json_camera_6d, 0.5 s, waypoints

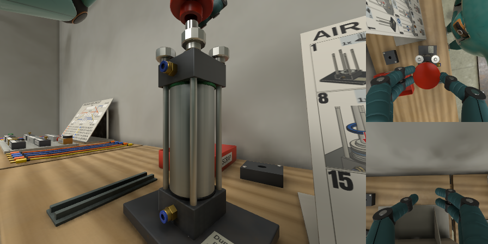R 500 -136 148, 19 94 28, 83 -1 -56, 33, tips 0 -26 145, 12 24 146, -12 24 146. L 10 -155 176, 9 99 -8, -76 2 -64, 46, tips 0 32 145, 12 -31 146, -12 -31 146. Base. Head 34 0. Camera 129, 0 -100 0
{"right": {"position": [0.500, -0.136, 0.148], "rotation": [0.525, -0.339, 0.780, 0.828, -0.007, -0.560], "gripper": 0.033, "thumb": [0.000, -0.026, 0.145], "index": [0.012, 0.024, 0.146], "middle": [-0.012, 0.024, 0.146]}, "left": {"position": [0.010, -0.155, 0.176], "rotation": [0.638, -0.122, -0.760, -0.764, 0.020, -0.645], "gripper": 0.046, "thumb": [0.000, 0.032, 0.145], "index": [0.012, -0.031, 0.146], "middle": [-0.012, -0.031, 0.146]}, "base": [0.000, 0.000, 0.000], "head": [0.601, 0.000]}

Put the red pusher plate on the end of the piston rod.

{"right": {"position": [0.500, -0.136, 0.148], "rotation": [0.525, -0.339, 0.781, 0.828, -0.007, -0.560], "gripper": 0.033, "thumb": [0.000, -0.026, 0.145], "index": [0.012, 0.024, 0.146], "middle": [-0.012, 0.024, 0.146]}, "left": {"position": [0.011, -0.153, 0.172], "rotation": [0.632, -0.139, -0.763, -0.763, 0.066, -0.644], "gripper": 0.031, "thumb": [0.000, 0.015, 0.141], "index": [0.012, -0.017, 0.143], "middle": [-0.012, -0.017, 0.143]}, "base": [0.000, 0.000, 0.000], "head": [0.600, 0.000]}
